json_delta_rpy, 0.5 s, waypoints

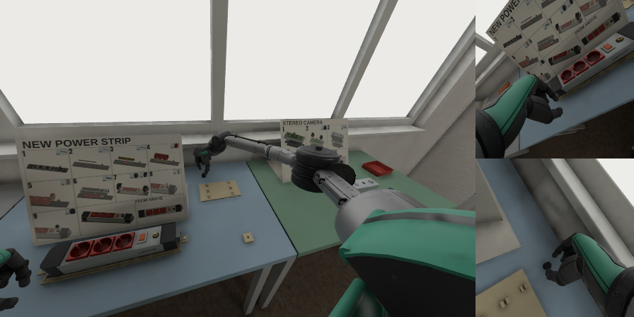R 697 -284 45, 0 1 -100, 97 23 0, 17, tips 15 24 124, 16 68 125, 7 43 73, -10 40 65, -22 39 59. L 451 200 102, 0 0 -100, -96 29 0, 6, tips 15 -31 125, 16 -62 126, 6 -43 74, -10 -40 66, -21 -39 60. Base. Camera 144 -52 509, 66 -51 -55, -57 -82 9

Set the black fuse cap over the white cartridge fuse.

{"right": {"position": {"x": 0.8, "y": -3.0, "z": -12.5}, "grip": 0.20, "thumb": {"thumb_x": -1.0, "thumb_y": -1.0, "thumb_z": 0.0}, "index": {"index_x": -1.0, "index_y": 3.0, "index_z": 0.0}, "middle": {"middle_x": -1.0, "middle_y": 0.0, "middle_z": 0.6}, "ring": {"ring_x": 0.0, "ring_y": 0.0, "ring_z": 1.4}, "little": {"little_x": 0.1, "little_y": 0.0, "little_z": -0.3}}, "left": {"position": {"x": -0.5, "y": -0.5, "z": 0.4}, "rotation": {"roll": 0.1, "pitch": 0.0, "yaw": 0.0}, "grip": 0.06, "thumb": {"thumb_x": 0.2, "thumb_y": -0.8, "thumb_z": 0.0}, "index": {"index_x": -0.1, "index_y": -0.3, "index_z": 0.0}, "middle": {"middle_x": 0.0, "middle_y": 0.1, "middle_z": 0.0}, "little": {"little_x": -0.6, "little_y": 0.2, "little_z": -0.7}}, "base": {"forward": 0.1, "left": 0.1, "turn_left": 0.0}}
